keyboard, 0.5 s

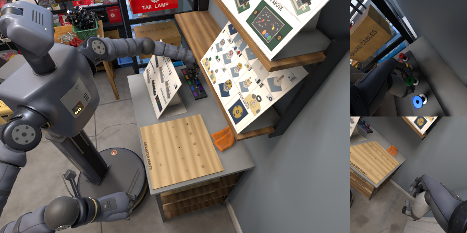R -177 730 164, 0 100 1, 93 0 38, 11, tips 17 28 107, 17 66 108, 6 43 74, -10 40 66, -21 39 60. L 127 1013 1066, 5 99 -13, 32 -13 -94, 26, tips 15 -27 124, 24 -68 125, 6 -67 125, -10 -40 66, -21 -39 60. Base. Camera 1082, -1 81 58, 100 1 0

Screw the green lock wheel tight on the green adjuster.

L> d2 e57 x22 thumb 2 -19 -7 index -1 7 -3 middle -1 7 -4 ring 0 0 -2 little 1 -1 -2
